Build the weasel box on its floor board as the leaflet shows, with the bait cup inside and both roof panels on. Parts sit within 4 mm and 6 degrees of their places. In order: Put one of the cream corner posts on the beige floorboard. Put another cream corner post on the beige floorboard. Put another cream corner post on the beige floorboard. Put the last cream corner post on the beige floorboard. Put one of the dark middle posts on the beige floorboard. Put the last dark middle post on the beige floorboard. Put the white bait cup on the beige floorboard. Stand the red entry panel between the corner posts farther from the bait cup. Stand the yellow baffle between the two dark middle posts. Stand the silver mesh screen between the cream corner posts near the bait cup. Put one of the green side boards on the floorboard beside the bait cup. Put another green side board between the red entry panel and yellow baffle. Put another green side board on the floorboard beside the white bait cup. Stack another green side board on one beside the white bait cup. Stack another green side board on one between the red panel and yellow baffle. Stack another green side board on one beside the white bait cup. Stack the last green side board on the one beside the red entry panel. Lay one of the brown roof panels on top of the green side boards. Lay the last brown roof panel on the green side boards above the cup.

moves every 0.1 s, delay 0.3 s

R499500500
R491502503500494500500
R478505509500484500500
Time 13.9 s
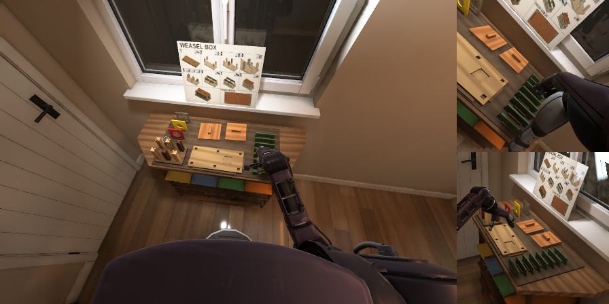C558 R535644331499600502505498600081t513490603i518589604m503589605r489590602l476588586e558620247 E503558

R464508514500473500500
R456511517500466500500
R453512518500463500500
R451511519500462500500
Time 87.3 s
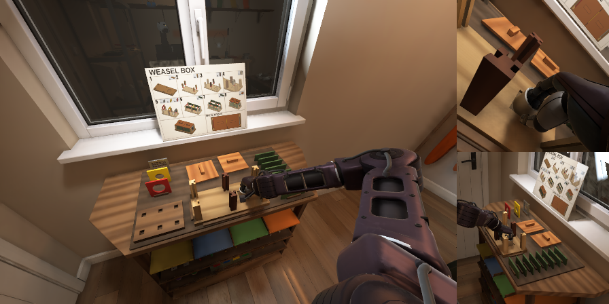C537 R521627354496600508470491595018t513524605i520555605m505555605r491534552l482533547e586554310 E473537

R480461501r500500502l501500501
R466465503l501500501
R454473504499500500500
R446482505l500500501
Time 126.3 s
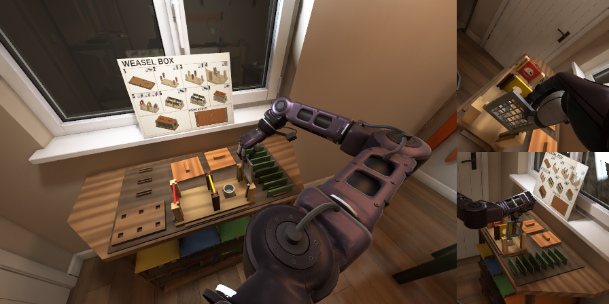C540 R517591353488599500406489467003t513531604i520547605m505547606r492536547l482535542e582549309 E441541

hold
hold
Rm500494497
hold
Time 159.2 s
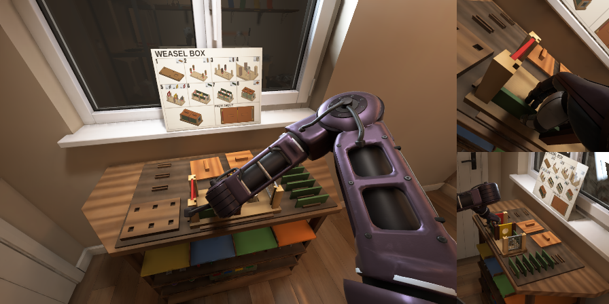C535 R493604326496600502485497599017t513524605i520554606m505554605r491535553l482532548e553526313 E488536

R529466523r500499501l500501501
R539477531
R544487536e549515483
R545495537500499499500r500500501e546527487
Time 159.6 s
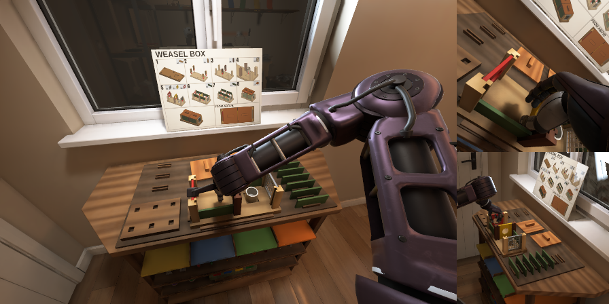C535 R497590330496600502485497599021t512522605i520557606m505557605r491535554l482532549e561517308 E488536

R545499537e540531488
R547500537500499499500e533523486
R547500535500499499500e526518486
R546499536e521519489
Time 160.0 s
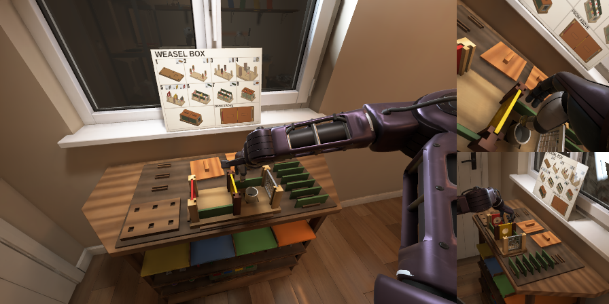C535 R515585344496600502484498599022t512522605i520557606m505557605r492534555l482533550e579522301 E488536

R545500537e516519492
R546501537500499499500e511514494
R546501536e506509497
R546504535501499499500
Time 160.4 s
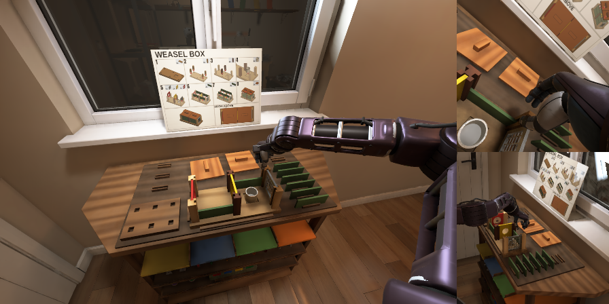C535 R534585359497600501483498598022t512522605i520557606m505557605r492534556l482533550e591531296 E488536

R545510535
R541520533
R537530531
R527536523
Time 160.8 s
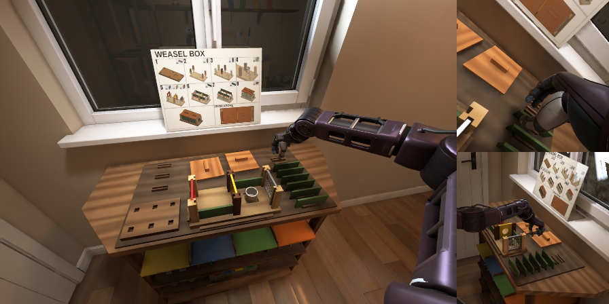C535 R552587374497600501481499598022t512522605i520557606m505557605r492534556l482533550e594535294 E488536

R516537513
R507529504501499499500
R501515500
R499504499500500499500
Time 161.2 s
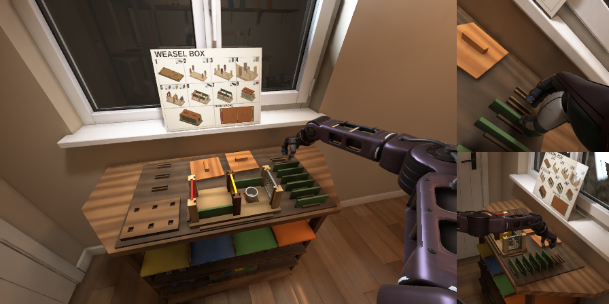C535 R566599385497600501481499598022t512522605i520557606m505557605r492534556l482533550e591542298 E488536

hold
hold
R500506499e499500500
R500514498e499504501
